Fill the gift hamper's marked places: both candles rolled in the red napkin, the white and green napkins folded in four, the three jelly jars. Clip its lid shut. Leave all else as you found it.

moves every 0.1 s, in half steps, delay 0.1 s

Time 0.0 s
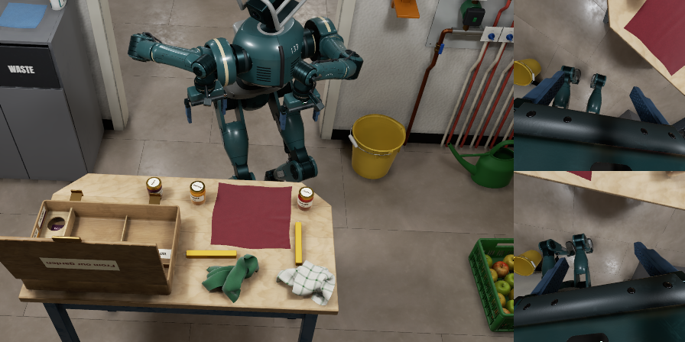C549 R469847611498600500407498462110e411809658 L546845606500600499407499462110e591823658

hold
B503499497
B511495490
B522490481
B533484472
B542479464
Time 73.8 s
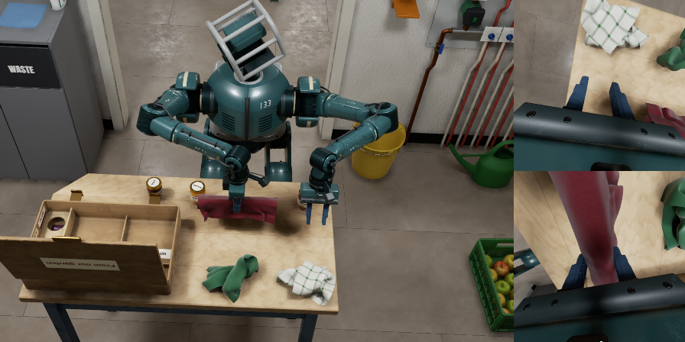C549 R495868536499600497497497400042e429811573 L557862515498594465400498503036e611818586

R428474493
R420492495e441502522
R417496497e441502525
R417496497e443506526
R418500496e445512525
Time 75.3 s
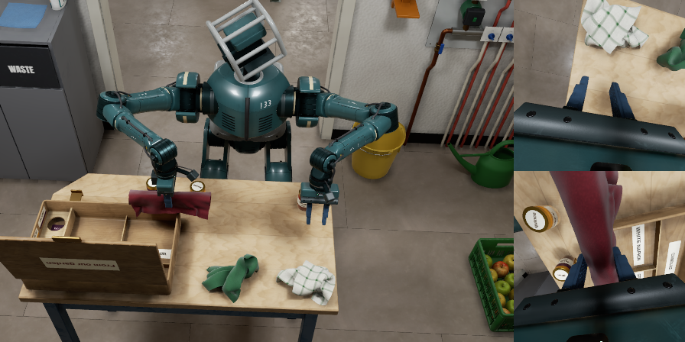C549 R444861533499600498498498400042e395815589 L557862515498594465400498503036e611818587

hold
B501498500
B502497500
L500500500 B504496500
B504495500
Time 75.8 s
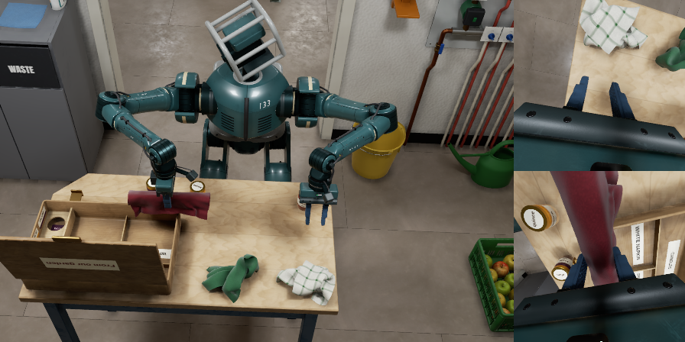C549 R444861532499600497498497400042e395815589 L556862514498594465400498503036e610818586

B505494500
B505493499
B506492499
B506492500
B506492500
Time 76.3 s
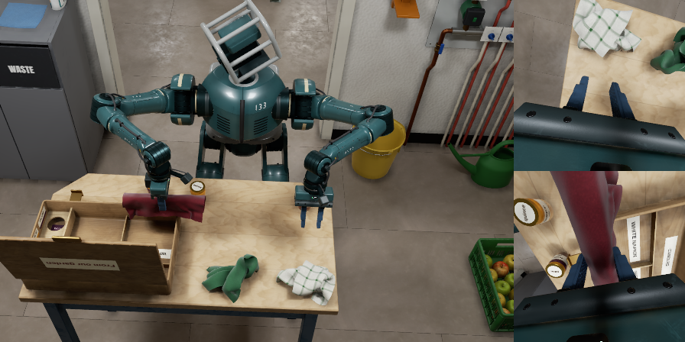C549 R440861529499600497498497400042e391815587 L552862511498594465400498503036e606818583

B506492500
B506492499
B506493499
B506493500
B505494500
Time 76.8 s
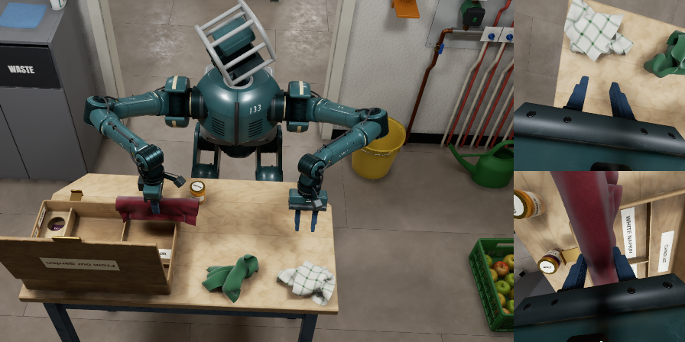C549 R435861526499600497498497400042e386815583 L547862508497594465400498503036e601818579

B504495500
B503496500
B502497500
hold
B501499500
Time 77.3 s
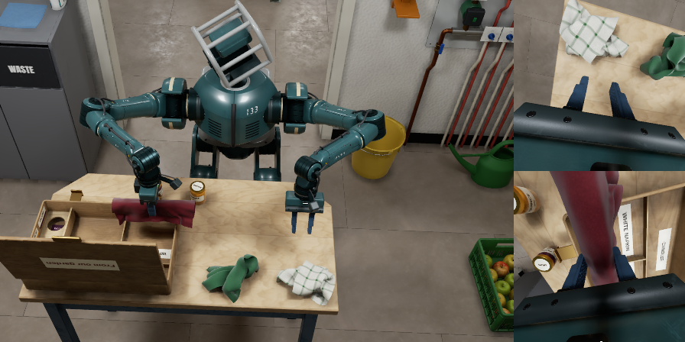C549 R433861525499600497498497400042e384815581 L545862506498594465400498503036e599818578

B501498500
B503497500
B504495500
B505494500
B505493499
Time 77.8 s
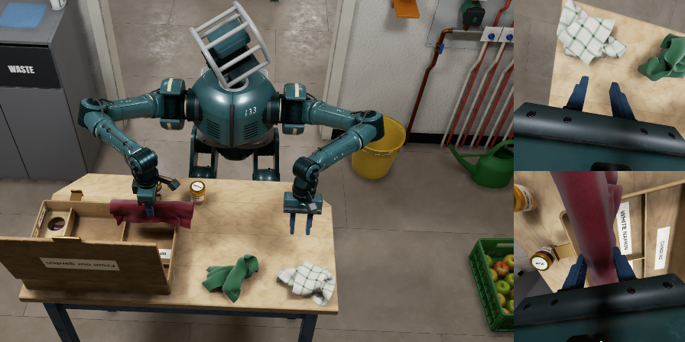C549 R431861523499600497498497400042e382815580 L543862505497594465400498503036e597818576

B506493499
B506493500
B505494500
B503496500
B501498500
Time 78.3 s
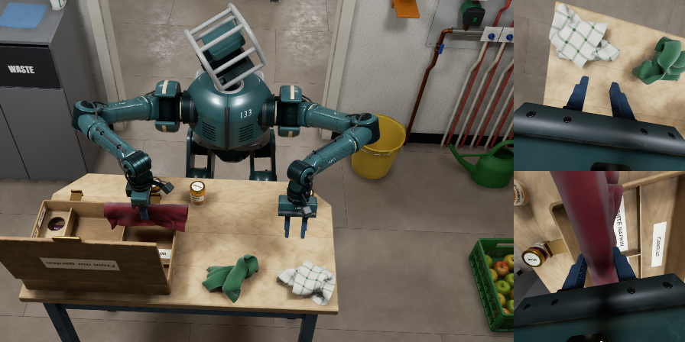C549 R427861520499600497498497400042e379815578 L539862502497594465400498503036e594818574

hold
hold
hold
hold
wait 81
R476506493
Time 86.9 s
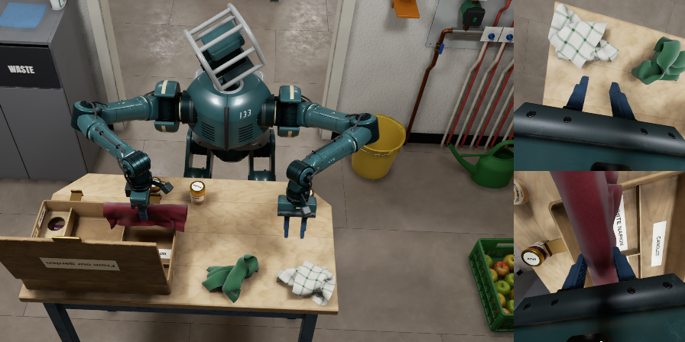C549 R427861520499600497498497400042e378815577 L539862502497594465400498503036e593818574

R450514488
R441516486
R441512486
R438512485
R440518484e485510510
